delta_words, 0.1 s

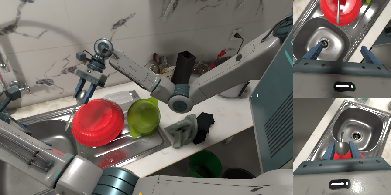R -210 492 513, -37 71 -59, -84 0 54, 40. L -302 492 330, 25 88 40, 84 0 -54, 110. Camera 1523, 6 67 74, 100 -9 0

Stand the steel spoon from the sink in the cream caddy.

R right 1 up 2 away 1 tipaway 1 close 5 L right 0
